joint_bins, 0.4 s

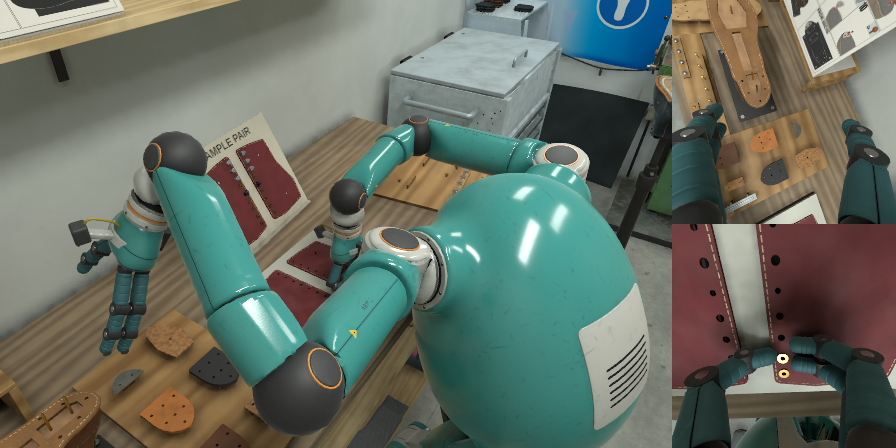R joints 117 14 -77 102 -91 88 5, 306 143 843, 0 0 -100, 31 -95 0, 12, tips 0 -16 130, 12 13 130, -12 14 131. L joints 117 146 -62 119 -94 104 -6, 244 625 1129, 20 54 -82, 98 -7 19, 126, tips 0 75 145, 12 -74 147, -12 -74 147. Torso joints 390. Base. Camera -338 676 1611, 64 -50 -58, -62 -79 0

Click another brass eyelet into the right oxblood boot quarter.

129 128 129 128 129 128 128 4 128 133 128 128 124 129 128 124 128 128 128 128 128 128 128 128 255 128 128 128 128 128 128 128 128 128 128 128 128 128
